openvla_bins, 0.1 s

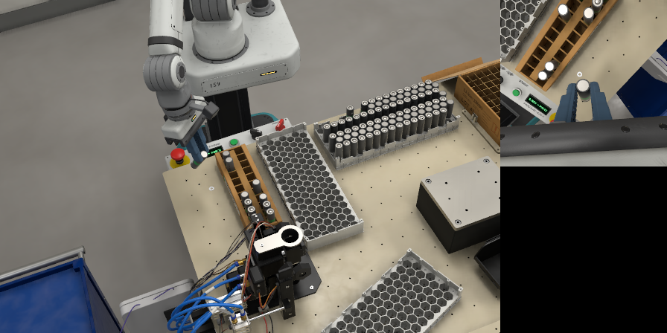R -111 -32 1358, 26 69 68, -44 71 -55, 17. Camera 1144, -9 -65 -76

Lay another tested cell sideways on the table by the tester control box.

123 128 130 134 124 139 0
